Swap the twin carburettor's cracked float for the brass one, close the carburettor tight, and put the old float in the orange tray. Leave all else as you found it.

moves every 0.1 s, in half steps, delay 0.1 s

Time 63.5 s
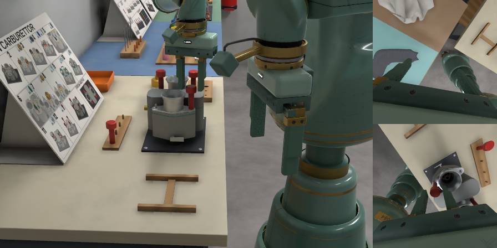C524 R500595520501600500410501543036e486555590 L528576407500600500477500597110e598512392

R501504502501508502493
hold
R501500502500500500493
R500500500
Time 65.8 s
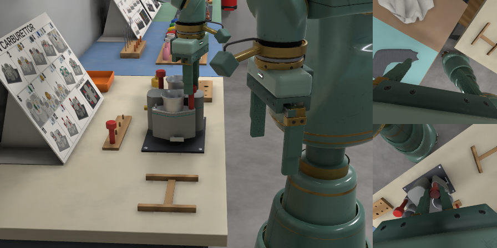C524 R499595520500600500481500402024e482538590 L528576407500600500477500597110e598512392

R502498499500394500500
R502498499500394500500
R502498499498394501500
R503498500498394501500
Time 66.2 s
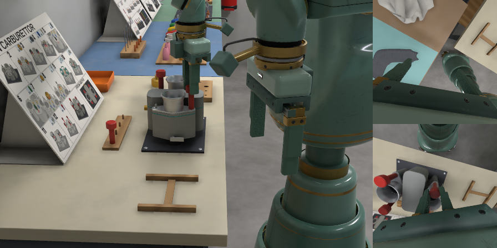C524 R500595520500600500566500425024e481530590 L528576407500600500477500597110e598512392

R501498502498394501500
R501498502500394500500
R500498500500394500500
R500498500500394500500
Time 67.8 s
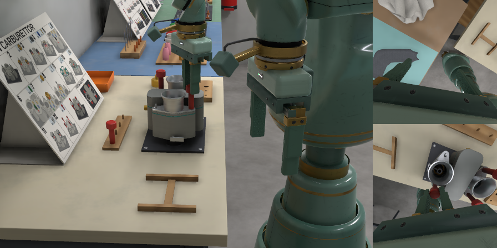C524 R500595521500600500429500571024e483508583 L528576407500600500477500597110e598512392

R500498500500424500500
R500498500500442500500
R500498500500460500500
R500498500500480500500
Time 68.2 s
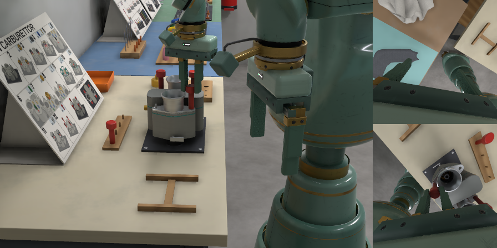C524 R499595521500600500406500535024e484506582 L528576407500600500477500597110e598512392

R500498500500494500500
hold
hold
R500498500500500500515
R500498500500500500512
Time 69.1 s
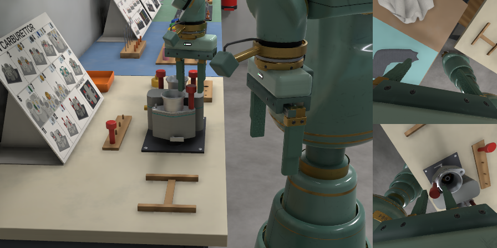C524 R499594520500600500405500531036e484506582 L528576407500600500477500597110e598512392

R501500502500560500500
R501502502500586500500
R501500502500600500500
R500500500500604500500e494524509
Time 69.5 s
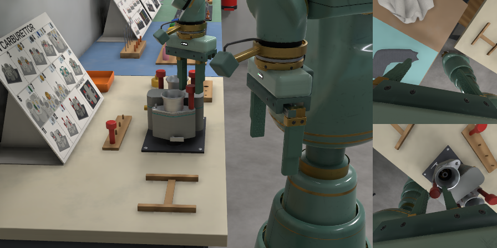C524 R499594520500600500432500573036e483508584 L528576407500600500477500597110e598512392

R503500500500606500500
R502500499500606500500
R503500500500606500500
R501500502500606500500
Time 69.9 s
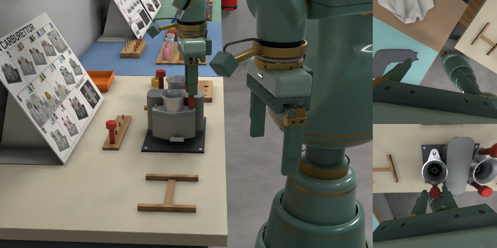C524 R500594520501600500505500600036e482513585 L528576407500600500477500597110e598512392

R500500503500606500500
R500500500500606500500
R502500499501604502500
R502498499501604502500
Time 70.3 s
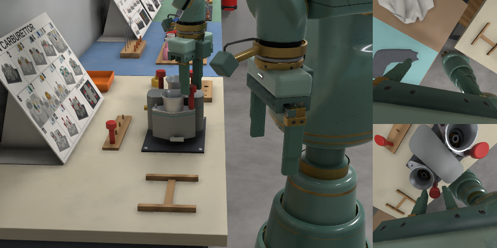C524 R500595520500600500582500558036e481518587 L528576407500600500477500597110e598512392

R501498502500606500500
R501500502498606501500e498536511
R500500500498606501500
R500500500500606500500
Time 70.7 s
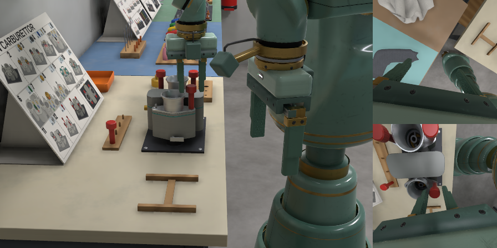C524 R500594520500600499598500481036e481525589 L528576407500600500477500597110e598512392

R500500500500604500500
R500500500500604500500
R501500502500606500500
R501500502500606500500
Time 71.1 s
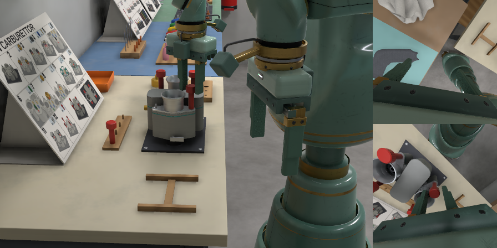C524 R500594520500600499563499423036e481531590 L528576407500600500477500597110e598512392

R503500500500604500500
R502500499500604500500
R500500500501606502500
R500498500500606500500
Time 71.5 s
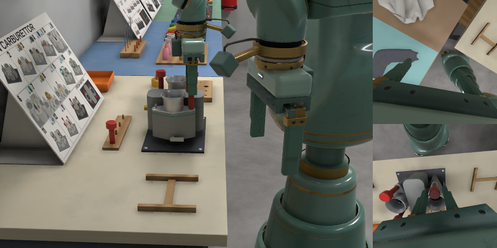C524 R500594520500600500489499401036e482538590 L528576407500600500477500597110e598512392

R501498502500606500500
R501500502502604499500
R500500500500604500500
R500500500500606500500
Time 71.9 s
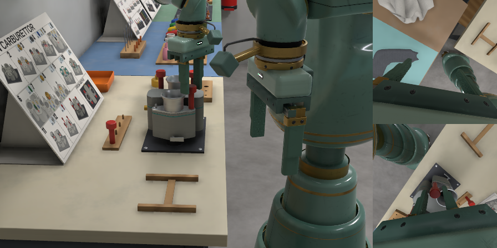C524 R500594520500600500421500439036e483546591 L528576407500600500477500597110e598512392

R501500502500606500500
R500500500500604500500
R500500500500592500500
R500500500500572500500
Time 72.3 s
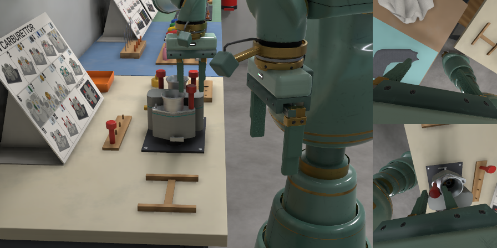C524 R499594520500600500401500513036e485553590 L528576407500600500477500597110e598512392

R502500499500546500500
hold
R501498502500504500500
hold
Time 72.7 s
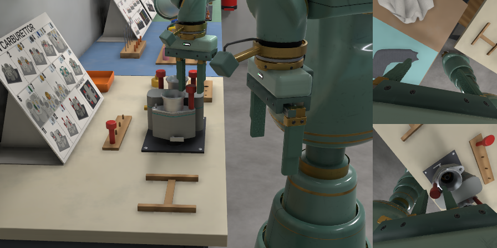C524 R500594520500600500409500541036e486555590 L528576407500600500477500597110e598512392

R501500502500500500493
R500500500
R500500500500498500493
hold
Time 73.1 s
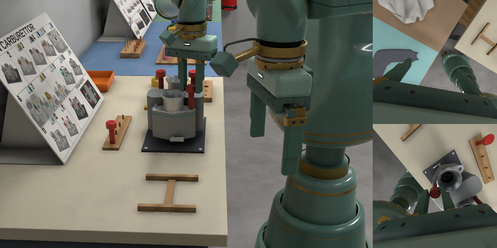C524 R499594520500600500409500540024e486555590 L528576407500600500477500597110e598512392

R500498500500500500493
hold
hold
hold
R500500500500478500500
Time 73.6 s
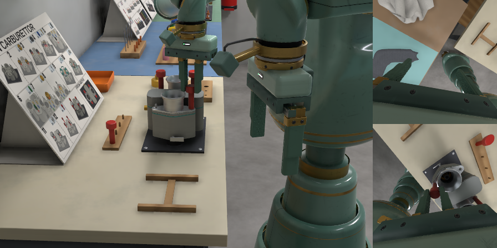C524 R499594520500600500409500540023e486555590 L528576407500600500477500597110e598512392

R500500500500452500500e497490500
R500500500500426500500
R500500500500406500500
R500500500501396502500
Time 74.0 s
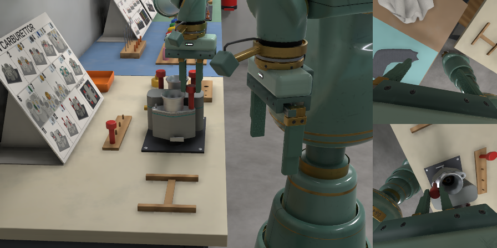C524 R499594520500600500400500499023e485551590 L528576407500600500477500597110e598512392

R500500500501394502500
R500500500501394502500
R500500500500394500500
R500500500500394500500
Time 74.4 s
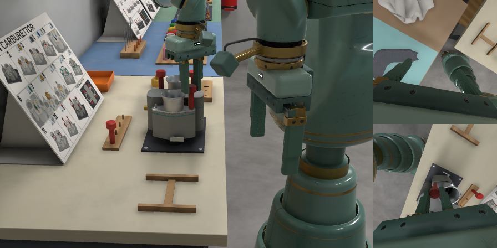C524 R500594520500600500431500427023e482542591 L528576407500600500477500597110e598512392

R499500498500396503500
R499500498500396503500
R499500498500394500500
R500500500500394500500
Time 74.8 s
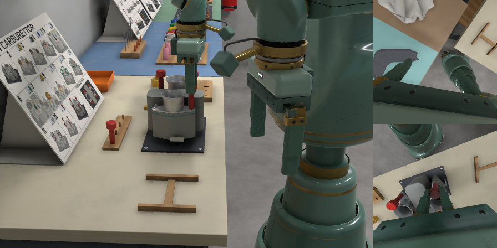C524 R500594520500600500504500400023e481534590 L528576407500600500477500597110e598512392

R500500500498394501500
R500500500498394501500
R500500500498394501500
R500500500498394501500
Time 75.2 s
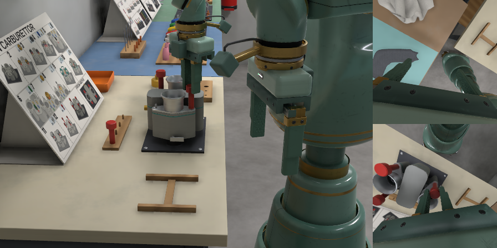C524 R500594520500600500575500433023e481527589 L528576407500600500477500597110e598512392

R502500499500396500500
R502500499500396500500
R502500499500394500500e501478494
R502498499500394500500
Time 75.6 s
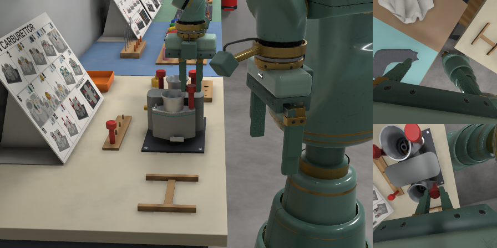C524 R500594520500600500600500507023e481521588 L528576407500600500477500597110e598512392

R502498499500394500500
R502498499500394500500
R502498499500394500500
R502498499498394501500
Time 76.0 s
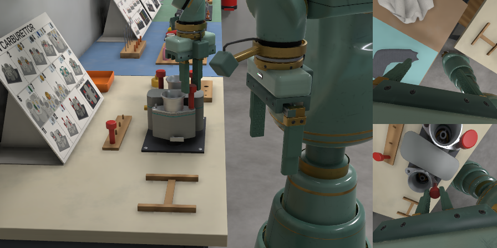C524 R500594521501600500565500576023e481516586 L528576407500600500477500597110e598512392

R502498499500394500500
R502498499500394500500
R503498500500396500500
R503498500500396500500
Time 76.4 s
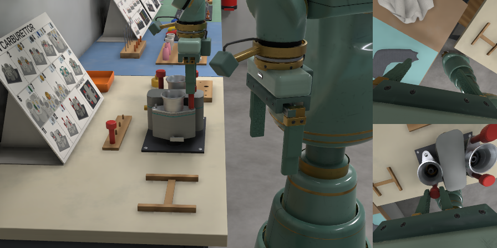C524 R500594521500600500490500599023e482511585 L528576407500600500477500597110e598512392

R503498500500394500500
R501498502500394500500
R501498502500398500500
R501498502500416500500
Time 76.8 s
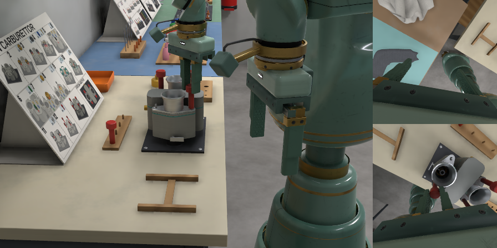C524 R499594520500600500422500563023e483506583 L528576407500600500477500597110e598512392

R501498502500440500500
R501498502500468500500
hold
hold
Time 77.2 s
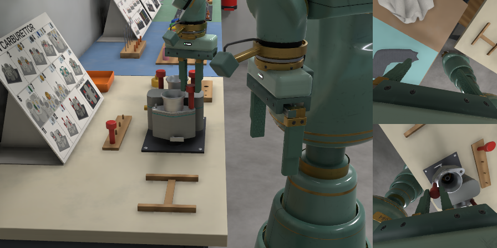C524 R499594520500600500404500529023e484505582 L528576407500600500477500597110e598512392

R501500502500500500514
R501500502500500500513
hold
R500498500
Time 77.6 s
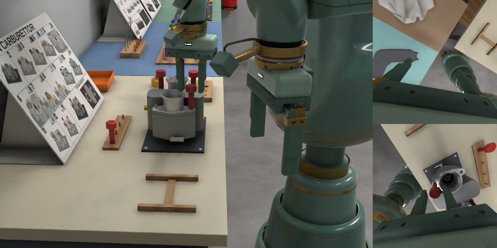C524 R500594521500600501404500529036e484505582 L528576407500600500477500597110e598512392

R500498500500504500500
R500500500500522500500
R500500500500546500500
R500500500500574500500
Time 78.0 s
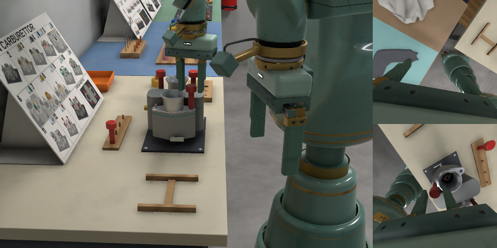C524 R499594521500600501408500540036e483506583 L528576407500600500477500597110e598512392

R500500500500596500500
R500500500500604500500
R500500500500604500500
R500498500498606501500
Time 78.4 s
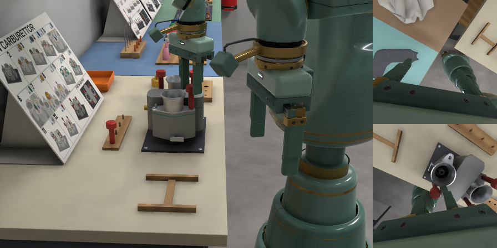C524 R499594520501600500466500594036e483510584 L528576407500600500477500597110e598512392

R501498502500606500500
R500500500500604500500e494528509
R502500499500606500500
R502498499500606500500
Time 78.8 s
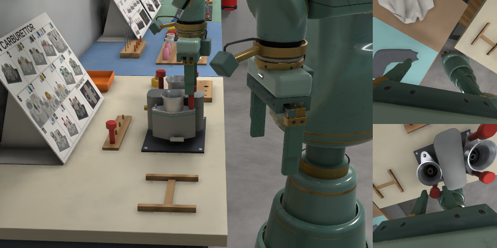C524 R500594520501600500535500594036e481515586 L528576407500600500477500597110e598512392

R503498500500606500500
R501500502500606500500
R501500502500604500500
R500500500500604500500
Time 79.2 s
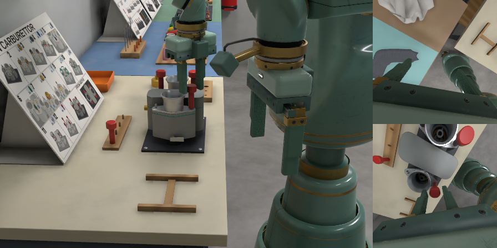C524 R500594520501600500592499540036e481520588 L528576407500600500477500597110e598512392

R500500500501606502500
R500500500501606502500
R501500502500606500500
R501500502500606500500
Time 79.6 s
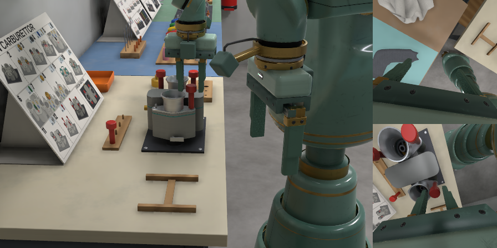C524 R500594520500600500588500453036e481526589 L528576407500600500477500597110e598512392

R500500500500604500500
R500500500501604502500
R501500502501606502500e504538505
R501500502500606500500
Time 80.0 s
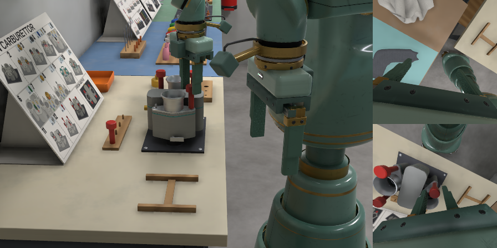C524 R500594520500600500528500404036e481533590 L528576407500600500477500597110e598512392

R500500500500606500500
R500500500500604500500
R501500502500604500500
R501500502501606502500
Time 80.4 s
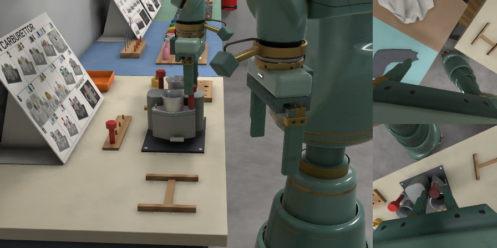C524 R499594520500600500451500413036e482541591 L528576407500600500477500597110e598512392

R503498500501606502500
R502498499500604500500
R500500500500604500500
R501502502500606500500
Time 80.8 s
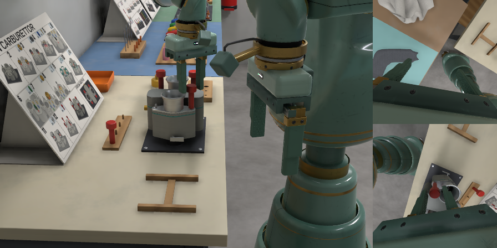C524 R499594520500600500406500465036e484548590 L528576407500600500477500597110e598512392

R501502502500602500500
R501500502500582500500
R500498500500558500500
R502498499500532500500
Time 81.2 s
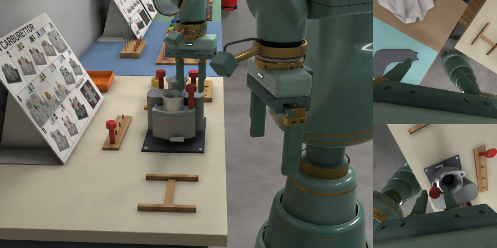C524 R499594520500600500407500536036e486554590 L528576407500600500477500597110e598512392

hold
R501500502
R501500502500498500493
hold
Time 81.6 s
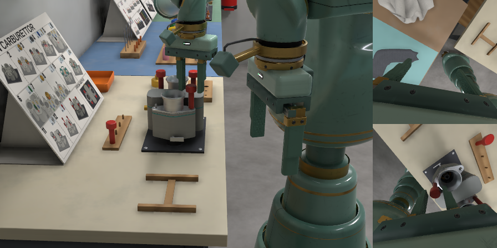C524 R500594520500600500409500541034e486554590 L528576407500600500477500597110e598512392

R500500500500500500493
hold
R502500499500500500493
hold
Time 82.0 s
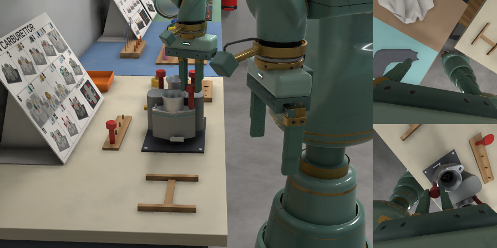C524 R500594521500600500409500541023e486554590 L528576407500600500477500597110e598512392

hold
hold
R500500500500478500500
R500500500500452500500
R500498500500424500500
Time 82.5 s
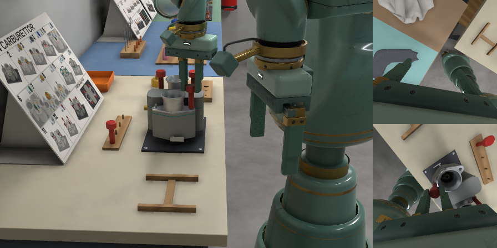C524 R499594521500600500404500530023e485552590 L528576407500600500477500597110e598512392

R500498500500404500500
R500498500500396500500
R500498500501396502500
R500498500501396502500
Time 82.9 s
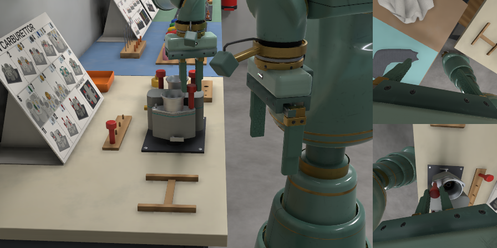C524 R499594520500600500408500460023e483545591 L528576407500600500477500597110e598512392

R500498500498394501500
R500498500498394501500
R500498500500394500500e494472499
R500498500501394502500
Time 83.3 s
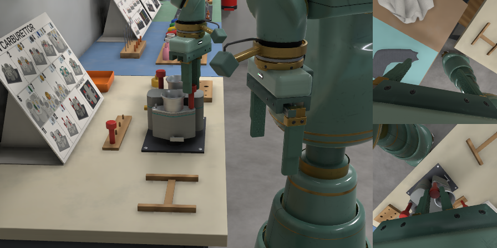C524 R499594520500600500465500406023e482538591 L528576407500600500477500597110e598512392

R500498500500396503500
R500498500498396501500
R500498500500394500500
R500498500500394500500
